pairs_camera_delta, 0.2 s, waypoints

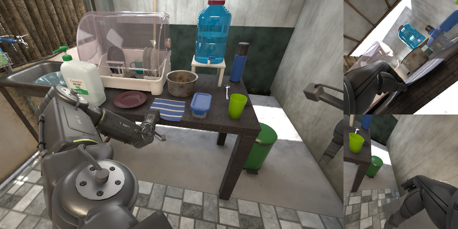R 333 71 324, 0 80 60, 83 -33 45, 81, tips 13 -10 103, 18 89 104, 3 90 105, -11 90 102, -24 88 86. L -67 11 805, 14 6 99, -12 99 -5, 0, tips 12 -35 106, 14 -44 106, 5 -37 57, -8 -34 52, -18 -33 47. Camera 504, 0 -80 -60

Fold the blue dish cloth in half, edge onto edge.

L: position x=+0 y=-1 z=-2 thumb thumb_x=+2 thumb_y=-17 thumb_z=-6 index index_x=+3 index_y=+16 index_z=-7 middle middle_x=+0 middle_y=+0 middle_z=-2 ring ring_x=+0 ring_y=+0 ring_z=-1 little little_x=+0 little_y=+0 little_z=-2
